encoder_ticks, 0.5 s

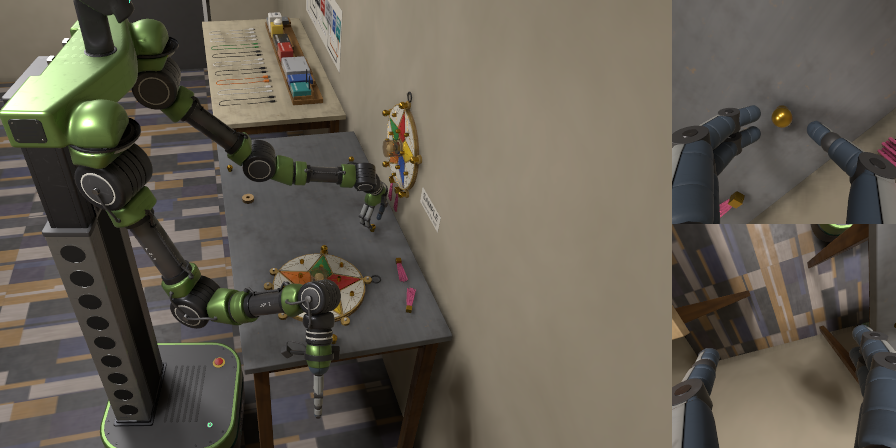R joints 20 17 102 -38 -101 -123, 520 -450 972, 0 0 -100, 0 100 0, 126, tips 0 -75 146, 12 74 147, -12 74 147. L joints 4 39 45 -30 -56 -128, 734 308 845, 0 0 -100, 71 70 0, 45, tips 0 32 145, 12 -31 146, -12 -30 146. Torso joints 668. Base. Camera 487 -1216 2110, 6 76 -64, 100 -4 4
2274,2246,3206,1615,902,646,126,0,-75,146,12,74,147,-12,74,147,2090,2491,2564,1702,1414,591,45,0,32,145,12,-31,146,-12,-30,146,668,0,0,2048

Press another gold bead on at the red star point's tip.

2274,2246,3206,1616,902,646,126,0,-75,146,12,74,147,-12,74,147,2088,2507,2506,1686,1449,621,41,0,30,146,12,-29,146,-12,-29,146,668,0,0,2048
